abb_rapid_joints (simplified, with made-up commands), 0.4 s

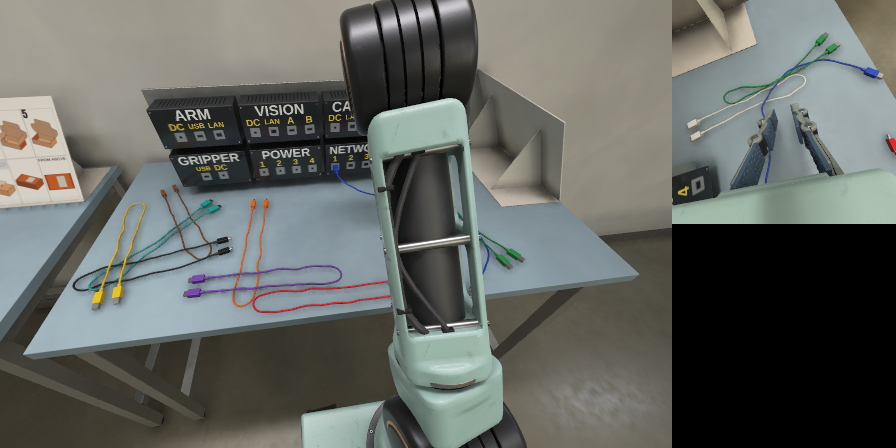R joints -14 30 -24 92 -27 63 102, 533 -186 120, -6 -57 -82, -100 10 0, 27. Torso joints 269. Base. Head -8 45. Camera 1 124 558, 70 -10 -71, -14 -99 0
MoveAbsJ [-14.5,29.9,-23.6,92.0,-27.0,62.7,102.3], v10, fine, tool0;
g_MoveTo 27.0;
Set_torso [268.9];
Set_base [0.0,0.0,0.0];
Set_head [-8.0,45.1];

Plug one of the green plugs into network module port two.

MoveAbsJ [-7.8,37.0,-28.4,82.7,-18.1,75.0,112.0], v200, fine, tool0;
Set_base [0.2,0.0,0.0];
Set_head [-8.0,45.2];
